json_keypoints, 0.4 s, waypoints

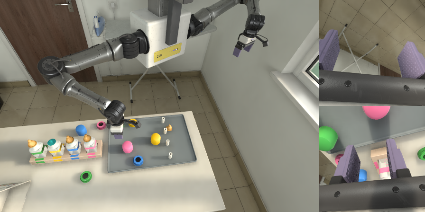R 312 -471 152, 0 -1 -100, 82 -57 0, 44. L 355 346 370, 0 0 -100, 0 -100 0, 94. Base. Camera 806 -635 940, -50 42 -76, 59 80 5
{"right": {"points": [311.9, -470.5, 271.7, 285.3, -453.3, 151.6, 337.8, -489.3, 151.7]}, "left": {"points": [355.3, 346.1, 489.7, 355.4, 289.2, 369.6, 355.2, 403.2, 369.8]}, "base": [0.0, 0.0, 0.000]}

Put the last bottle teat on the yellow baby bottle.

{"right": {"points": [361.7, -328.4, 236.7, 332.9, -314.3, 116.7, 390.0, -342.4, 116.6]}, "left": {"points": [355.2, 346.4, 489.7, 355.4, 289.4, 369.7, 355.2, 403.4, 369.7]}}
